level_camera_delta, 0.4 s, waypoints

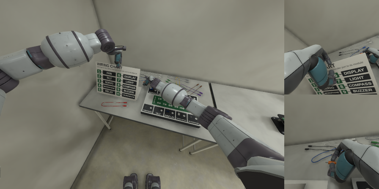R 27 709 740, -59 75 30, 46 0 89, 0, tips 24 43 133, 27 69 135, 9 54 81. L -175 430 649, 0 100 0, 0 0 -100, 9, tips 24 -37 133, 26 -80 135, 8 -54 93. Base. Head 0 51. Camera 740, 0 78 63, 100 0 0

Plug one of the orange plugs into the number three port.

R500488499500500500500t500505498i500496498m500501498 L500502500500500500501t500500500i500500500m500500500 B500500500 E500499
